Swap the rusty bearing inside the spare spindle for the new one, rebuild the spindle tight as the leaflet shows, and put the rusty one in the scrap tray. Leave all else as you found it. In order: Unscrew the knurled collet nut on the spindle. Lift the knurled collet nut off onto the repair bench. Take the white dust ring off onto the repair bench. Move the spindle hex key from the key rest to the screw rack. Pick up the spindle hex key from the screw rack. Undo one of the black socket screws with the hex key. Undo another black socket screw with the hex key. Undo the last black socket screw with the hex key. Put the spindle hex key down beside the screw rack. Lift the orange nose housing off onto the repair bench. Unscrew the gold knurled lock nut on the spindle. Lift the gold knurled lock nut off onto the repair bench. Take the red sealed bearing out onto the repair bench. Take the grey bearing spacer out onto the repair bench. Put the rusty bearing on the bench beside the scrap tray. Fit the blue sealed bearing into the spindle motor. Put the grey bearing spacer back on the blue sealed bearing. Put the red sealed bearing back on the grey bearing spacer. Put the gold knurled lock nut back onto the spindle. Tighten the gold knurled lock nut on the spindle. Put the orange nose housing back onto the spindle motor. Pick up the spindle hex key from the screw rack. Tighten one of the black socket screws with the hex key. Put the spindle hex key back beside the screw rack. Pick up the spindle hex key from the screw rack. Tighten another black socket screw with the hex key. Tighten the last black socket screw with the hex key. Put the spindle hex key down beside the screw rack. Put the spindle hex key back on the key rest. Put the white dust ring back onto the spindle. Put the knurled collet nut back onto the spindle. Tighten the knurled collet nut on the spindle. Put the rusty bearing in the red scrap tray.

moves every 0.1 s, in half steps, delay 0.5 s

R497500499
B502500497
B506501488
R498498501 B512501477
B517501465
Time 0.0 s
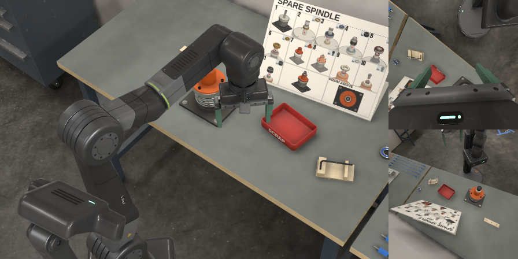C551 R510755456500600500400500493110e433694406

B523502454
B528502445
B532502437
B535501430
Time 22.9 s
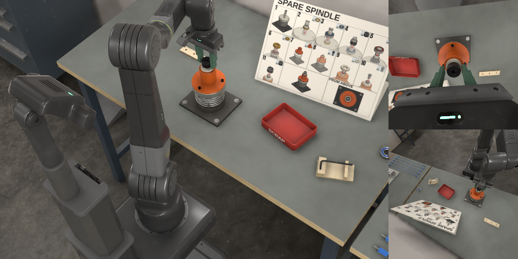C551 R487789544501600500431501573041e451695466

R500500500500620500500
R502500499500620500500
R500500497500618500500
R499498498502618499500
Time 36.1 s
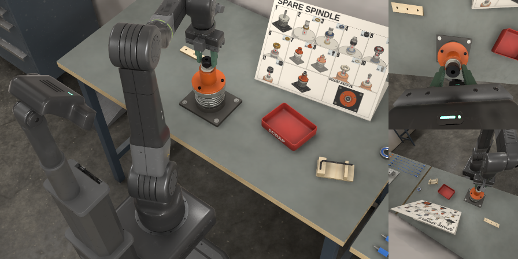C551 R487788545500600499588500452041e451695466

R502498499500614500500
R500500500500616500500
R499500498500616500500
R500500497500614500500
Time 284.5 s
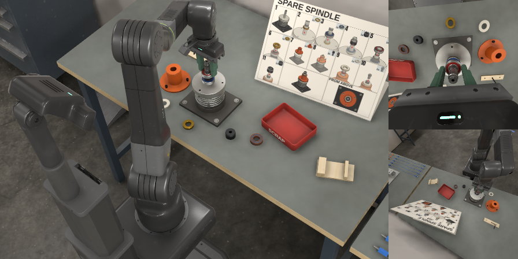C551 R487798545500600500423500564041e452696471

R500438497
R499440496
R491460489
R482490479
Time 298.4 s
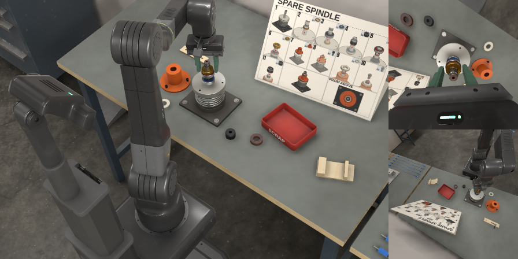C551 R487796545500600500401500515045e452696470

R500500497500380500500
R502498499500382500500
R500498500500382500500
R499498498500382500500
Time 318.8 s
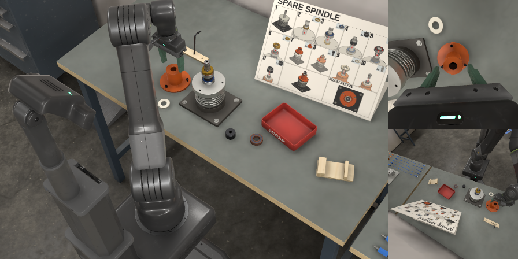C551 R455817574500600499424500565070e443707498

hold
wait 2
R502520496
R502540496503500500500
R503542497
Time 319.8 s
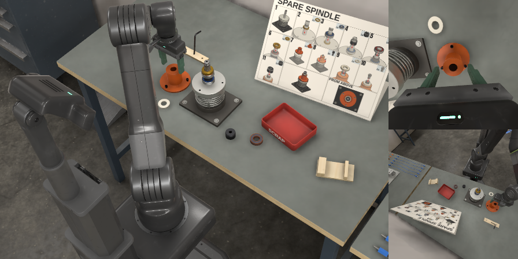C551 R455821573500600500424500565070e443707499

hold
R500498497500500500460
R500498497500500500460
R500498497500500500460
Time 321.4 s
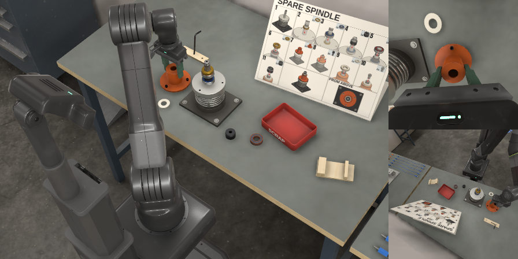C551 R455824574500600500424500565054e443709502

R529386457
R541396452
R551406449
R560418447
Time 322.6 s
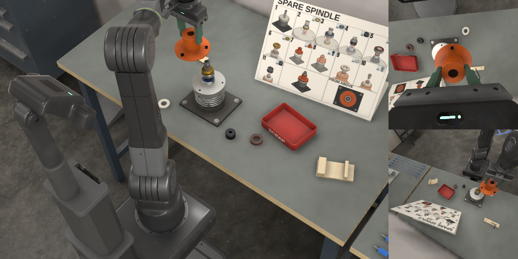C551 R478767550500600500424500564054e448695464

R500514497
hold
hold
R499496498
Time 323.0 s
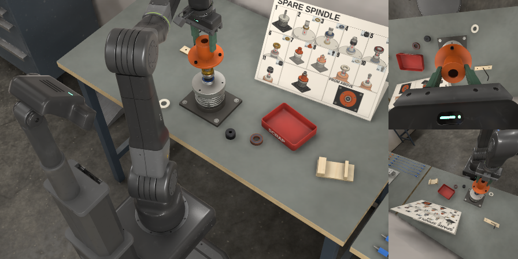C551 R486770545500600500424500565054e449694461

hold
hold
R499498498
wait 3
R500512500
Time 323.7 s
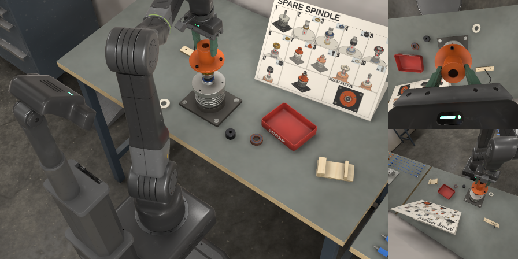C551 R487775544500600500424500565054e450695462

R500526500
R500534500
R499534498
R499532498
R500528497
R500522497
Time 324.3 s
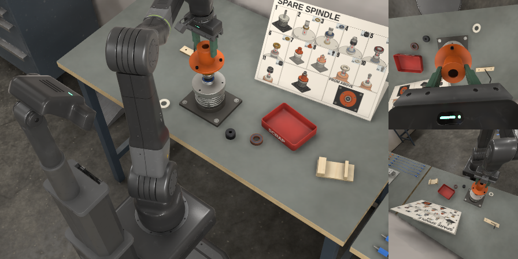C551 R486777545500600500424500565054e450695462

R500514497
R499506498
hold
hold
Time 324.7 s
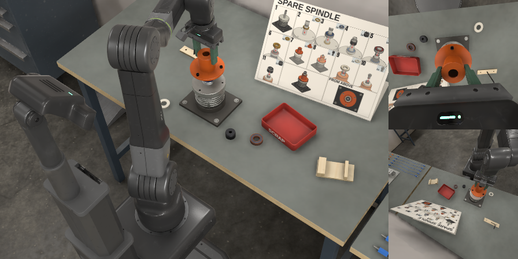C551 R486784545500600500424500565054e450695465

hold
R500514497
R500530497
R500532497
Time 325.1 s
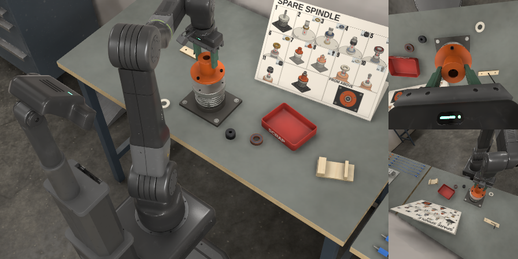C551 R486788545500600500424500565054e451695466

R499520498
R499508498
hold
hold
R500510497
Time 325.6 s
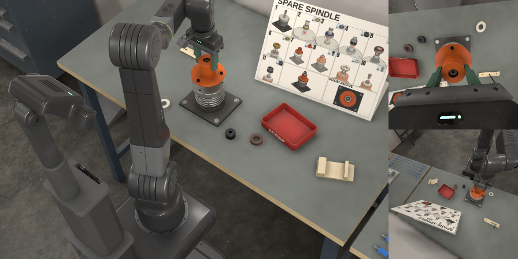C551 R486791545500600500424500565054e451696467

R500522497
R502522499
R499512498
R499504498
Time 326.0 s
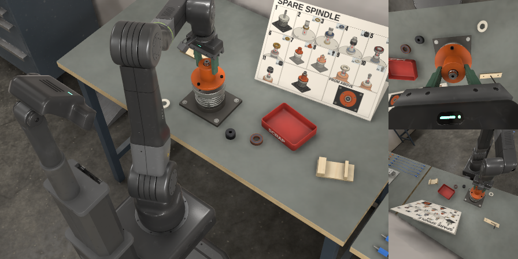C551 R486794545500600500424500565054e451696469

hold
hold
R499498498
hold
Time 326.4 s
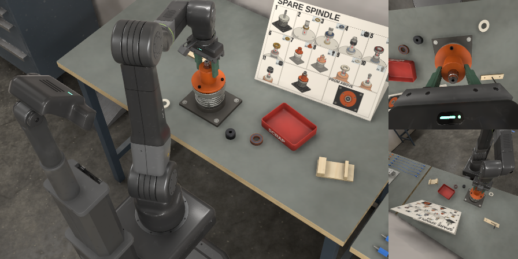C551 R486798545500600500424500565054e452696471

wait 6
R499498498500500500514
R499498498500500500512
hold
hold
hold
R502500499
R502494499
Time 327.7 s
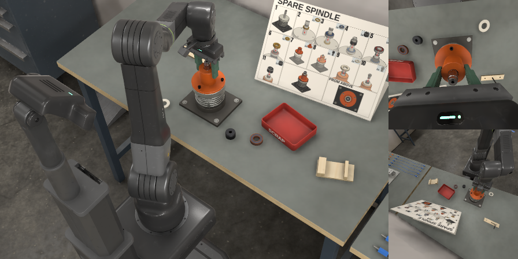C551 R486799545500600500424500565054e452696471

R502474499
R500450497
R500434497
R500430503
R498442520498500501500
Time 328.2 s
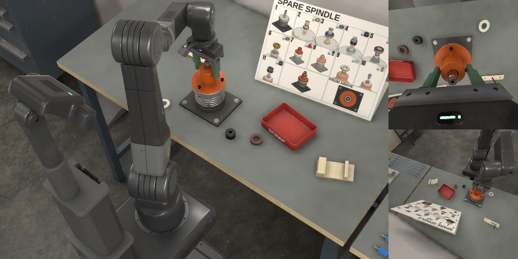C551 R486799545500600500424500565066e452696471

R495462541495500504500
R493486572494500505500
R492502596494500505500
R491516607492500506500
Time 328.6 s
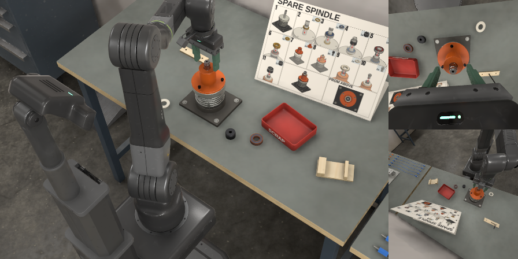C551 R486788545500600500424500565066e451695467

R489526611492500506500
R488534610492500506500
R488538607492500509500
R488542604492500509500
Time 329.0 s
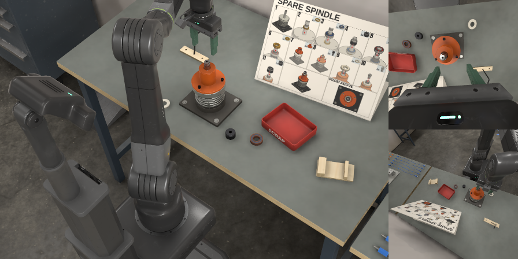C551 R485781553498600498424500565066e452697473

R487548603494500508500
R485556597492500506500
R485560588492500506500
R488562570495500507500
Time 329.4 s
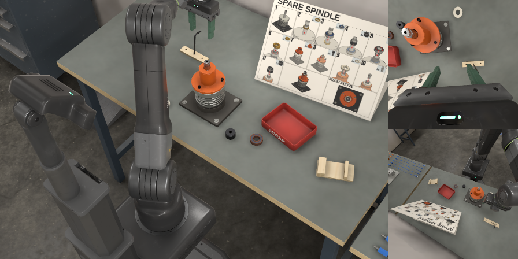C551 R483787580493599490424501565066e455707498

R490558547498500504500
R491548521
R491536502
R496518495501500502500
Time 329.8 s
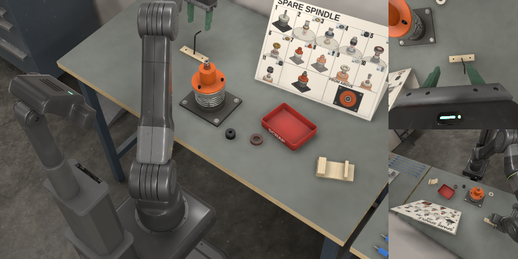C551 R480796600488598484424501565066e458725522

hold
R502498499500500500500
hold
hold
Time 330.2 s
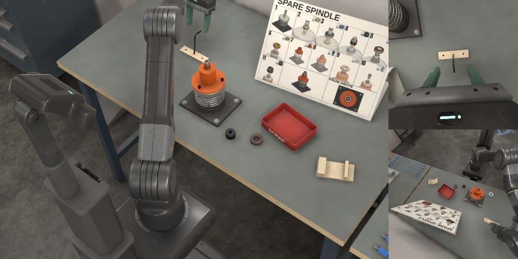C551 R478810612485597481424500565066e458740535

hold
hold
R500498494
hold
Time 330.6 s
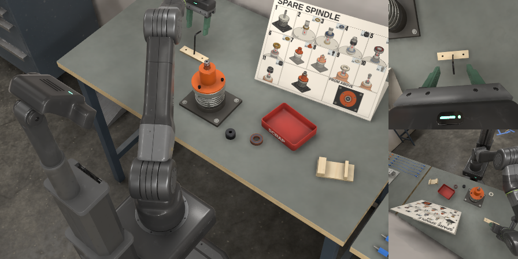C551 R477812611484597481424500564066e458740535

hold
R500500497500500500460
R496514493503498497460
R492528488505498496460
R491536486503498497463
R494536490503500497500
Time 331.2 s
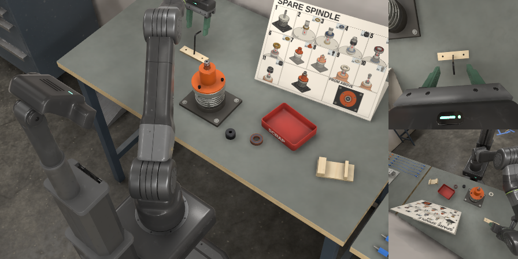C551 R477812611484597481424500564066e458740535

R496530493502500499500
R498520494
R500512494
hold
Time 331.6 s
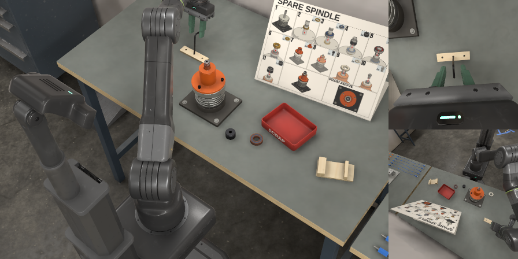C551 R476815610486597483423500564036e457738534

hold
hold
hold
hold
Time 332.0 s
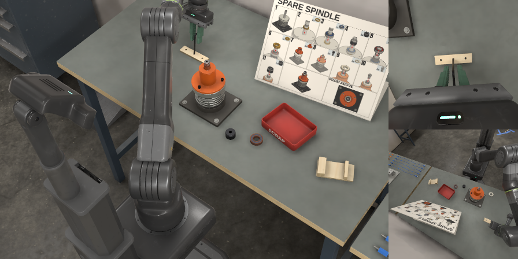C551 R475822609487598483423500563020e456738533

R500498497500500500480
hold
hold
hold
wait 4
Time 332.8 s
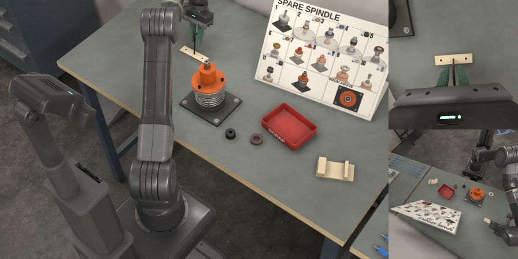C551 R475823609487598483423500564012e457738534

R502488499
R503474500
R505464503
R505464503
R504472502
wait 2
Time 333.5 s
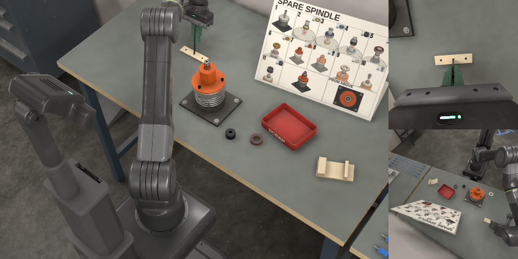C551 R475822609487598483423500564004e457738533

hold
R502482475502476499500
R506464451503452497500
R507448434506428498500
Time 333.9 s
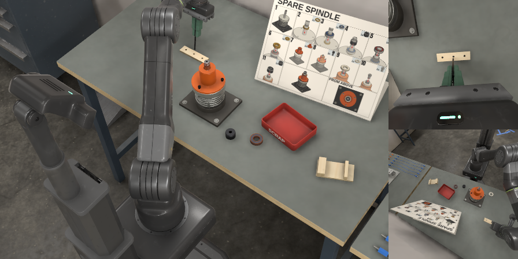C551 R476816610487598483423500564004e457737533

R507448428507410499500
R509450430507404499500
R508454435507402499500
R507458440507402502500
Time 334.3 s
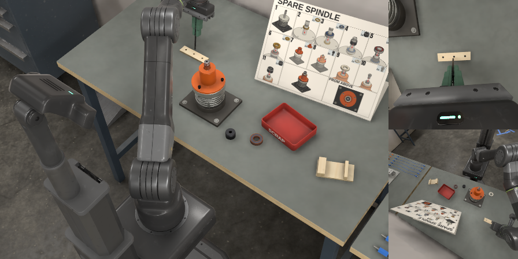C551 R477814608488598483419500558004e457736532

R507458440507402502500
R507460440505402503500
R504460439505402506500
R504462439505402506500
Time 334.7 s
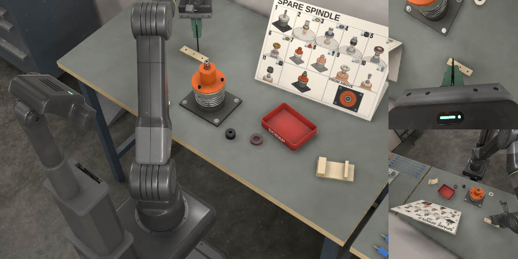C551 R478804594500599484400500501004e453720518

R504462434504402507500
R503464426501402507500
R504466424501404507500
R503478429500420506500
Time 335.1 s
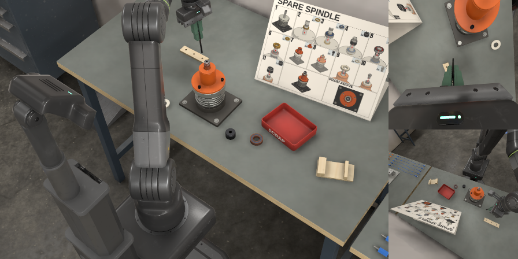C551 R480796583506599491420500441004e451708501

R501494439498438504500
R500516460498458504500
R502526480498474501500
R500520494498488501500
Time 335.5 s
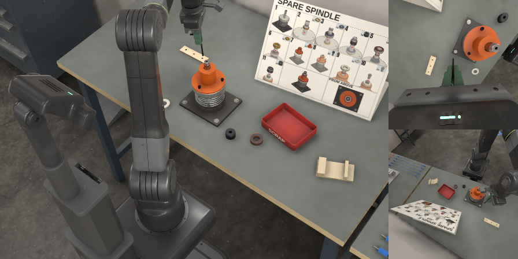C551 R481788570505600499480500402004e451700484

hold
hold
R500498497
R500500497
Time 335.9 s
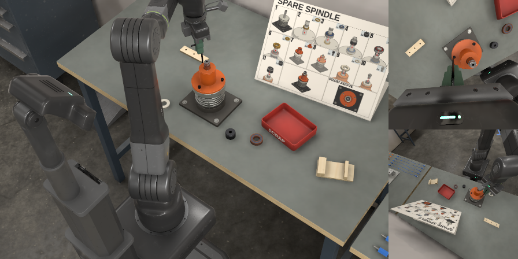C551 R481786555501600500536500407004e450697473

R502506499502500499500
R502512499502508499500
R500510500502546499500
R500504503500590500500
R500502503499610498500
